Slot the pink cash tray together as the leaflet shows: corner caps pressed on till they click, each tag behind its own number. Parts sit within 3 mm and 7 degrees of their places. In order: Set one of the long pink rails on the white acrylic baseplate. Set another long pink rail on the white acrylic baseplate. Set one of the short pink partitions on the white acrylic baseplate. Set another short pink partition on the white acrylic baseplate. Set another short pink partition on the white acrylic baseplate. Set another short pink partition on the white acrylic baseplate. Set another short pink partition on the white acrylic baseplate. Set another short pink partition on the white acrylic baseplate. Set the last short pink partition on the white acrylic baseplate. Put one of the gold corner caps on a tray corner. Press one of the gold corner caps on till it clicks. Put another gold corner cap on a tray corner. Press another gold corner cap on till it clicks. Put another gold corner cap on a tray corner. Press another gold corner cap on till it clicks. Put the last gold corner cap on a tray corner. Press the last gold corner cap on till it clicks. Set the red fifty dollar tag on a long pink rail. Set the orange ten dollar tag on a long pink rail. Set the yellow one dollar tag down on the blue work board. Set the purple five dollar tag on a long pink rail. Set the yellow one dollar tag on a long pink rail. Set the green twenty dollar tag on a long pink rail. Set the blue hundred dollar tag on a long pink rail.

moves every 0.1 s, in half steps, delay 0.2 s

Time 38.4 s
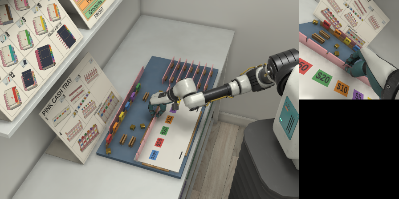C545 R500803531487599501405487529000t515539624i524553625m506552626r490543556l478542551e610753533

Rt500498500i500502500m500502500
Rt500496500i500504500m500504500
Rt500494499i500507499m500510499r500499502l500499501
Rt500495500i500506500m500508500r500496504l501498505
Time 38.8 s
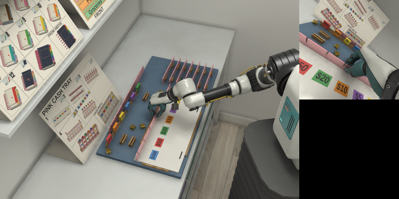C545 R500803531487599501405487529002t515537625i524554626m506553626r490543556l478542551e610753533

Rt500498500m500504500r500499505l500499504
Rr500499503l501498504
R500486497t500502500i500499500m500498500r500500506l500499505
R500468497
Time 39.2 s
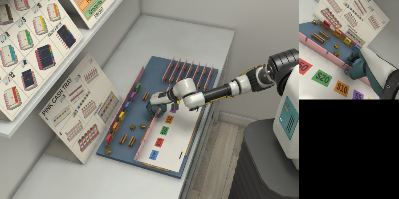C545 R500803531487599501405487529015t515531624i524561625m507562626r490541560l478540554e610753532

R496444501r500500504
R486424511
R464430526501500499500
R438458545501502499500
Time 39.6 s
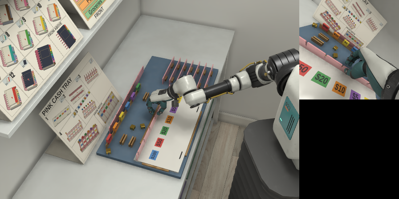C545 R500797531487599501405487529012t515533624i524560625m507560626r490540565l478539559e609748537

R419482560501504499500
R415492564
R415496564504502499500
R413498566
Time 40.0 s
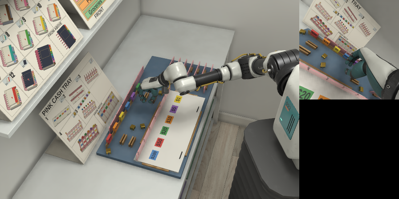C545 R488788541488599501405488530012t515533624i524560625m507560626r490540566l478539559e598744540

R421510559503502500500
R435528548503502500500
R458540531
R481542512
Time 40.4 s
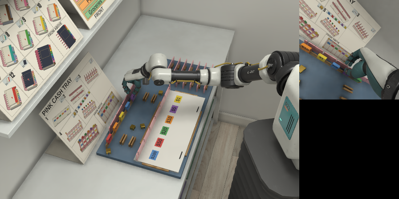C545 R470788555489599502406489531012t515533624i524560625m507560626r490540566l478539559e578748530

R499532501
R506516497
hold
hold
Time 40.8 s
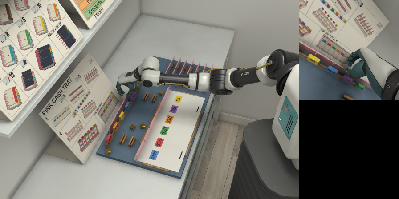C545 R464796559489599503406489531012t515533624i524560625m507560626r490540566l478539559e568748523

hold
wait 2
R503494497
hold
hold
